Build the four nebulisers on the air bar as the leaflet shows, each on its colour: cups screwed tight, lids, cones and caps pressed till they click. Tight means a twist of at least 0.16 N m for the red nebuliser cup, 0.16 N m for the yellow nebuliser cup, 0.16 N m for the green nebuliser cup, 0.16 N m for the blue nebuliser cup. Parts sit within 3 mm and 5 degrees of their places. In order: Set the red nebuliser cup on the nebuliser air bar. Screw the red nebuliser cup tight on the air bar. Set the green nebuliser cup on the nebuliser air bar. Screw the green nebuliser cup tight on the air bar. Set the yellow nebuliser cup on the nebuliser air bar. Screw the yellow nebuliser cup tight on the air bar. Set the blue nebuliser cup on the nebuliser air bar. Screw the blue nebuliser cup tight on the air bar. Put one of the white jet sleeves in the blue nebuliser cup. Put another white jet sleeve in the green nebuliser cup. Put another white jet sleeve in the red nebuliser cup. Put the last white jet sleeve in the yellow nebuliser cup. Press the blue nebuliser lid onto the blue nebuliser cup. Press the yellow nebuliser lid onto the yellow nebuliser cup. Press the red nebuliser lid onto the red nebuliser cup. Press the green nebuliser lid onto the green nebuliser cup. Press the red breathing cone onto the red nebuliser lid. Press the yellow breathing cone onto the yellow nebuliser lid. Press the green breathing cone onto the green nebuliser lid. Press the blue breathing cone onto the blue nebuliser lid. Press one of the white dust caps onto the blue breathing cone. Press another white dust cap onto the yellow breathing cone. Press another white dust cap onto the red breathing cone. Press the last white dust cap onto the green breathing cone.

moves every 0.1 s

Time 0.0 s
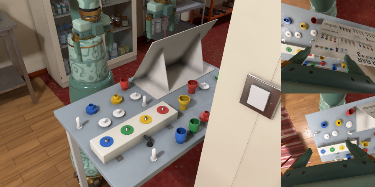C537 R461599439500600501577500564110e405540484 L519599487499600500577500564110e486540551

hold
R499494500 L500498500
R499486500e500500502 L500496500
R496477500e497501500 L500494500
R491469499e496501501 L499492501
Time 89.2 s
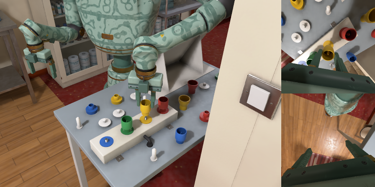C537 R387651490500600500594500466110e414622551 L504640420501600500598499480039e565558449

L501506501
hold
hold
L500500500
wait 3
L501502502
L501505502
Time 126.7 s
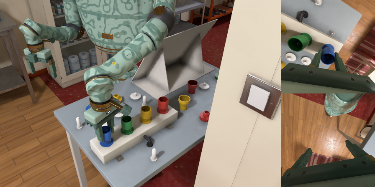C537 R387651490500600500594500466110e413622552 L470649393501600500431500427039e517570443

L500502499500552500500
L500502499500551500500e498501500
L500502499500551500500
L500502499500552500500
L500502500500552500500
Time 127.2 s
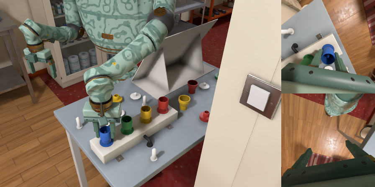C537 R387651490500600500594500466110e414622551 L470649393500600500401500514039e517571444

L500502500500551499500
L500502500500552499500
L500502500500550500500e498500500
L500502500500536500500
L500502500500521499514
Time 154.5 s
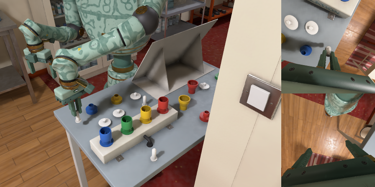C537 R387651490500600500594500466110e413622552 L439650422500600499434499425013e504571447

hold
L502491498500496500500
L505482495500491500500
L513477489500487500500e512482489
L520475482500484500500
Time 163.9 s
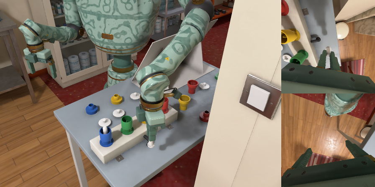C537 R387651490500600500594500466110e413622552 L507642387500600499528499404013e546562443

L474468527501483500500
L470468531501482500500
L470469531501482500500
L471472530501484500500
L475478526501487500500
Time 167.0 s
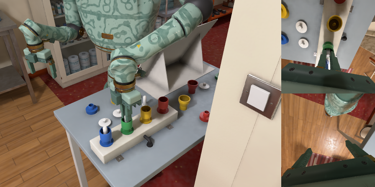C537 R387651490500600500594500466110e414621552 L487642407501600499562499422013e545558441

L500500500500500500519
hold
hold
hold
L500495501500501500500
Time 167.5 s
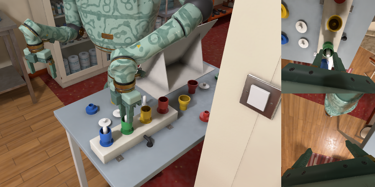C537 R387651490500600500594500466110e414621552 L487642407501600499562499421032e545558441

L500487501500502500500
L501477504500504500500
L503469510500507500500
L508472522500508500500
L512485536501507500500
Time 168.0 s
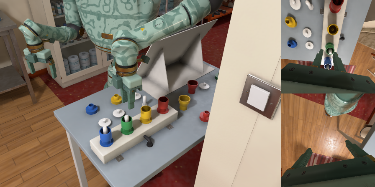C537 R387651490501600500594500466110e414621551 L490630413500600498553498415032e551552442

L515497546501507500500
L516505549501508500500
L516509549501508499500
L516509549501508499500
L516510549501508500500e518503510
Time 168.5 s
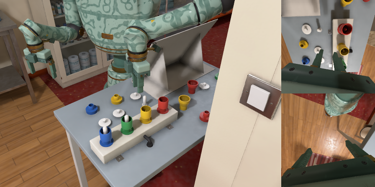C537 R387651490501600500594500466110e414621551 L498633439501600498540498409032e564552448

L516510546501507500500
L514510540501506500500
L510512531500505500500
L506513521500504500500
L503513510
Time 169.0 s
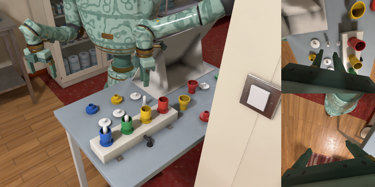C537 R387651490500600500594500466110e413621552 L503640456500600498531498405032e570556452

L501510503
L500507500
hold
L500501500
hold
hold
L500500500
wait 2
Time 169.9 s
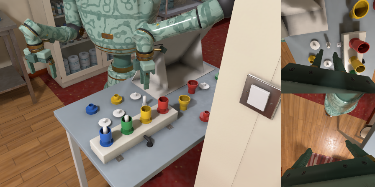C537 R387651490500600500594500466110e413621552 L503643456500600499531499405032e570558452

L501509500
L501519499
L500525499
L500528500
L500525500
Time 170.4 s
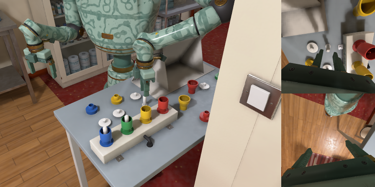C537 R387651490500600500594500466110e413621552 L503653455500600499531499405032e567563452

L500519500
L501511500
L501505501
L500502501
hold
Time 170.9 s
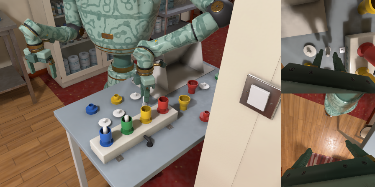C537 R387651490500600500594500466110e413621552 L504659455500600499531499405032e566567452

hold
L500500500500500500474
hold
hold
hold
L500498500
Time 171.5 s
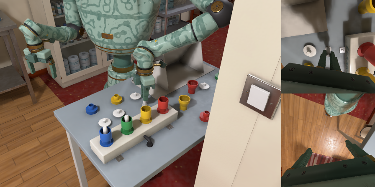C537 R387651490500600500594500466110e413621552 L503659455500600499531499405013e566567452

L500494500
L500488500
L500481501
L500478501
L500486500
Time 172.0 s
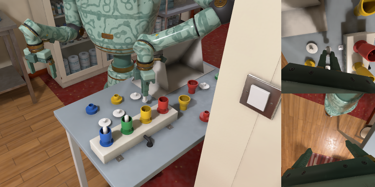C537 R387651490500600500594500466110e413621552 L504652456500600499531499405013e568563452

hold
hold
L501491499500496500500
L503482496500492500500
L508475490500488500500
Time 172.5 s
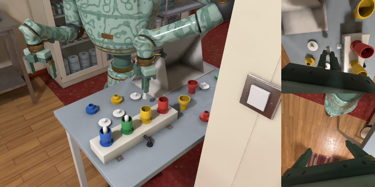C537 R387651490500600500594500466110e413621552 L504647454500600498537499407013e570560453

L515471483500485500500
L520469476500483500500
L523468472500483499500
L523469472501483499500
L522472473501483500500
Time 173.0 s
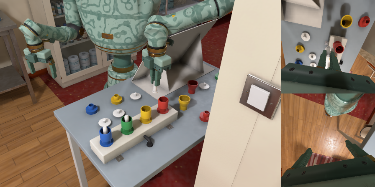C537 R387651490500600500594500466110e413621552 L515630442500600499563499423013e581550460

L519480477500486500500
L515488482499490499500
L509499490500495499500
L503507496
L500509499
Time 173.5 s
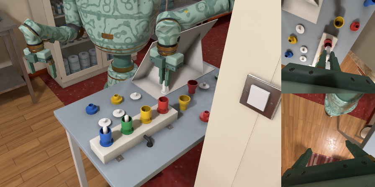C537 R387651490500600500594500466110e413621552 L522626434501600500575499434013e585548463

L500505500
L500502501
L500501501
hold
hold
hold
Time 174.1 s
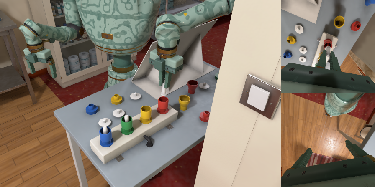C537 R387651490500600500594500466110e413621552 L522627434501600499575499434013e584548463

L500505501e497498497
L499511501
L499513500499500500500
L500513501
L500513501
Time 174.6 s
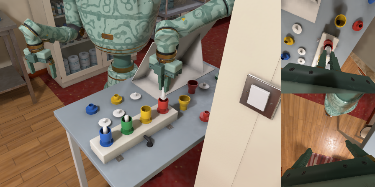C537 R387651490500600500594500466110e414622551 L521633434501600499575498434013e583549461

L500513500
L500511500
L500509500
L500508500
L500508501
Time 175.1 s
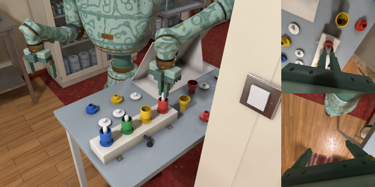C537 R387651490500600500594500466110e414622551 L521639434501600499575499434013e581552460

L500509500
L500508500
L500506500
L500503500
hold
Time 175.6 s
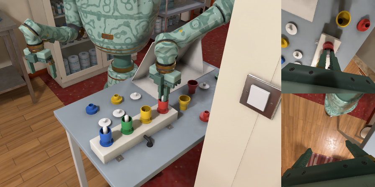C537 R387651490500600500594500466110e414622551 L521643434501600499575498434013e581553459

hold
L500501501500500500519
hold
L500500500
hold
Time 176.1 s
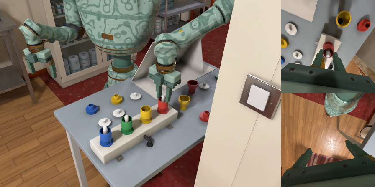C537 R387651490500600500594500466110e414622551 L521643434501600499575498434032e580553459

L500494500
L500485500500499500500
L505477504500497500500
L514471511500496501500
L526474518501495501500
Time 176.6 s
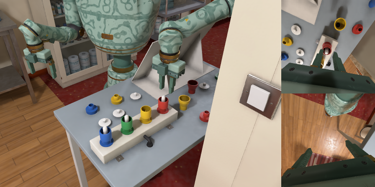C537 R387651490501600500594500466110e414622551 L526632437500600498578499437032e586550464

L538483525501495500500
L545493530500496499500
L547500531500496500500
L546503531501495500500
L546504531501495500500
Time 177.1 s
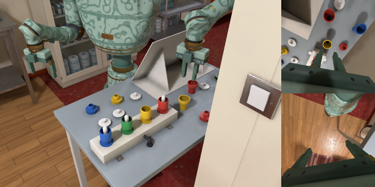C537 R387651490500600500594500466110e414622551 L550630453500600499583500444032e602546492

L546505531500496499500e515494559
L546505531500496499500e509494559
L546505531500495500500e504493559
L547505531500495500500e499491556
L547505531501495500500e495493551
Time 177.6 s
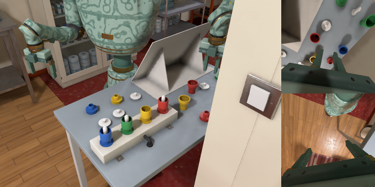C537 R387651490500600500594500466110e414622551 L575633470499600499587500451032e605542524

L547505531501495499500e493492546
Re500499500 L547505530500495499500e490494542
L546505530500496499500
L545506530500496500500e492485521
L544506528500495500500e495476507
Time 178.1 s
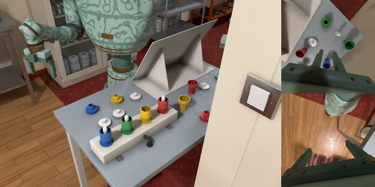C537 R387651490500600500594500466110e414621551 L600637487499600500591501459032e600537544

L539506524500496499500e498477497
L533507520500497499500e499488498
L522509514500498499500e500501501
L510511507
L502510502
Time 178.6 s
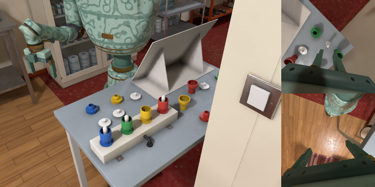C537 R387651490500600500594500466110e414621551 L612642495500600500593500463032e600533544

L500507500
L499504500
L500502500
hold
hold
hold
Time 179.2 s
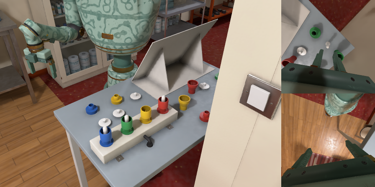C537 R387651490500600500594500466110e414621551 L612644495500600500593500463032e601534543

L499509500
L498519500
L499525500501500500500e505518489
L500528500e504521490
L500525500
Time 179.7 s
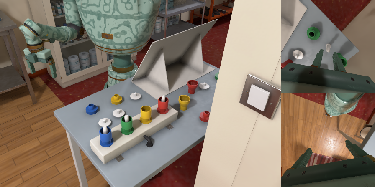C537 R387651490500600500594500466110e414622551 L612654495500600501593500463032e603541538

L499518500
L499511501
L500506501
hold
hold
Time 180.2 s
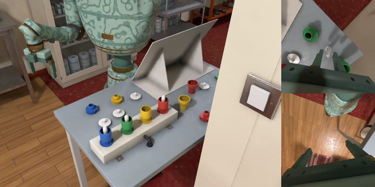C537 R387651490500600500594500466110e414622551 L612660495500600501593500463032e603545536

L499500500500500500474
hold
hold
hold
L500498500
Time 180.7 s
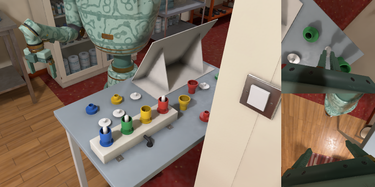C537 R387651490500600500594500466110e414622551 L612660495500600501593500463013e603545536

L500493500
L500488500
L501481500
L500478500e497487510
L500486500e497492510
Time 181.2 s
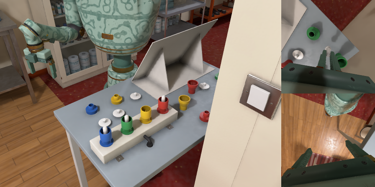C537 R387651490500600500594500466110e414622551 L612652495500600501593500463013e602540539

L500495500e499498503
Le500499500
hold
hold
L495493497
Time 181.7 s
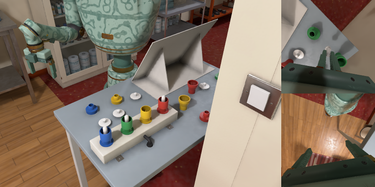C537 R387651490500600500594500466110e414622551 L612651494500600501593500463013e602539539

L489486493
L480483487
L471483480e501493493
L463484474
L458486472
